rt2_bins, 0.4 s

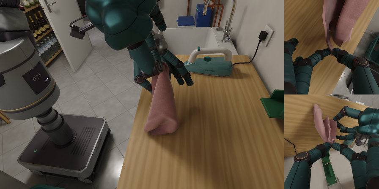R 884 -238 1250, 28 38 -88, -23 92 33, 2, tips 0 -17 231, 37 137 228, 0 13 235, -37 124 232. L 876 -126 1044, 28 -48 -83, -86 -51 0, 0, tips 0 16 231, 37 -124 232, 0 -11 233, -37 -124 233. Camera 934 -614 1489, -19 70 -69, 98 17 -9

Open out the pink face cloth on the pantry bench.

0 128 128 128 128 128 128 255 128 128 128 128 128 128 128 128 128 128 128 128 128 128 128 128 128 128 255 128 128 128 128 128 128 128 128 128 128 128 128
